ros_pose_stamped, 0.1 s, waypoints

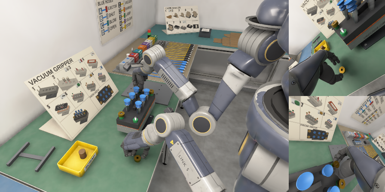R 512 -274 937, 1 0 -100, 75 -66 1, 17, tips 14 30 124, 25 61 125, 6 64 125, -10 40 59, -21 40 54. L 390 14 843, 0 0 -100, -100 0 0, 36, tips 16 -21 124, 24 -72 126, 6 -73 125, -10 -40 66, -21 -39 60. Base. Camera 194 401 1411, 32 -75 -57, -92 -40 0
right_pose: {position: {x: 0.5123, y: -0.2736, z: 0.9368}, orientation: {x: 0.912, y: 0.410, z: 0.002, w: 0.002}}
right_gripper: {position: 0.0173}
right_thumb: {thumb_x: 0.0141, thumb_y: 0.0300, thumb_z: 0.1238}
right_index: {index_x: 0.0247, index_y: 0.0606, index_z: 0.1251}
right_middle: {middle_x: 0.0060, middle_y: 0.0639, middle_z: 0.1246}
right_ring: {ring_x: -0.0097, ring_y: 0.0399, ring_z: 0.0594}
right_little: {little_x: -0.0209, little_y: 0.0396, little_z: 0.0540}
left_pose: {position: {x: 0.3900, y: 0.0138, z: 0.8429}, orientation: {x: 0.708, y: -0.707, z: 0.000, w: 0.001}}
left_gripper: {position: 0.0363}
left_thumb: {thumb_x: 0.0156, thumb_y: -0.0215, thumb_z: 0.1243}
left_index: {index_x: 0.0243, index_y: -0.0723, index_z: 0.1256}
left_middle: {middle_x: 0.0065, middle_y: -0.0731, middle_z: 0.1248}
left_ring: {ring_x: -0.0097, ring_y: -0.0398, ring_z: 0.0660}
left_little: {little_x: -0.0215, little_y: -0.0393, little_z: 0.0595}
base: {forward: 0.0000, left: 0.0000, turn_left: 0.000}

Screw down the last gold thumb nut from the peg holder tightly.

right_pose: {position: {x: 0.5112, y: -0.2737, z: 0.9371}, orientation: {x: 0.910, y: 0.415, z: 0.000, w: 0.000}}
right_gripper: {position: 0.0033}
right_thumb: {thumb_x: 0.0161, thumb_y: 0.0410, thumb_z: 0.1208}
right_index: {index_x: 0.0227, index_y: 0.0526, index_z: 0.1231}
right_middle: {middle_x: 0.0060, middle_y: 0.0569, middle_z: 0.1226}
right_ring: {ring_x: -0.0097, ring_y: 0.0411, ring_z: 0.0572}
right_little: {little_x: -0.0207, little_y: 0.0399, little_z: 0.0525}
left_pose: {position: {x: 0.3894, y: 0.0134, z: 0.8434}, orientation: {x: 0.705, y: -0.709, z: 0.002, w: -0.002}}
left_gripper: {position: 0.0366}
left_thumb: {thumb_x: 0.0154, thumb_y: -0.0216, thumb_z: 0.1244}
left_index: {index_x: 0.0242, index_y: -0.0722, index_z: 0.1256}
left_middle: {middle_x: 0.0065, middle_y: -0.0730, middle_z: 0.1248}
left_ring: {ring_x: -0.0097, ring_y: -0.0398, ring_z: 0.0657}
left_little: {little_x: -0.0213, little_y: -0.0393, little_z: 0.0596}
base: {forward: -0.0001, left: -0.0002, turn_left: 0.000}
